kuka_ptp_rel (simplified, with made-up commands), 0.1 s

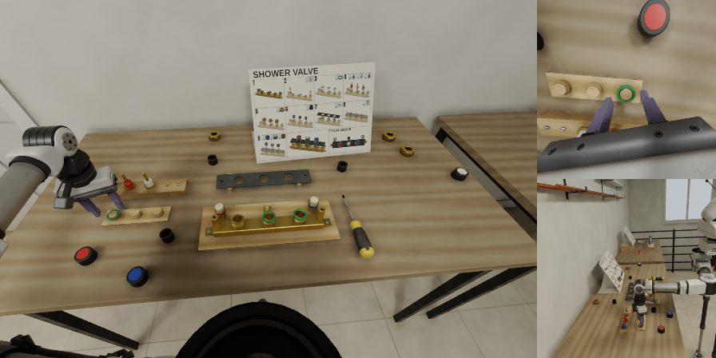R joints -86 91 89 86 89 92 162, 662 387 48, 0 0 -100, -30 95 0, 47. Torso joints 591. Base. Head -6 47. Camera 249 -8 562, 68 -7 -73, -10 -100 0

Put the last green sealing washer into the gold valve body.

PTP_REL {A1 -0.03, A2 -0.30, A3 0.27, A4 0.21, A5 0.27, A6 -0.29, A7 -0.17}
GRIP(44.4)
